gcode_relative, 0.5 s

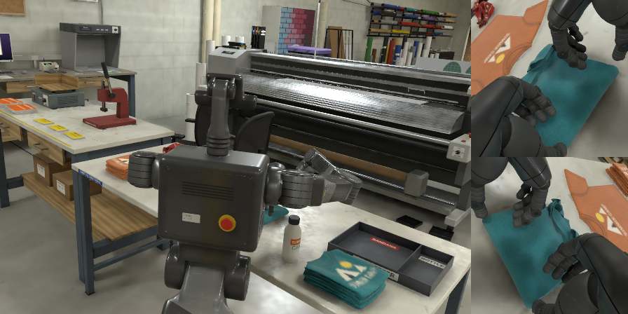R 554 -181 63, -8 0 -100, 0 100 0, 36, tips 15 21 124, 21 72 125, 4 72 125, -12 73 122, -27 75 109. L 450 -120 61, 4 -7 -100, -86 -51 0, 36, tips 15 -21 124, 21 -72 125, 4 -73 125, -12 -73 121, -27 -75 109. Base. Camera -1081 -250 778, 94 17 -31, 20 -98 6

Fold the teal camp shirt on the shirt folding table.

T1 G91 G1 X-1.3 Y1.1 Z-6.7 A1.1 B-0.7 C0.0 S36.2
T2 G91 G1 X-1.5 Y0.6 Z-5.0 A1.4 B-0.4 C0.0 S36.3
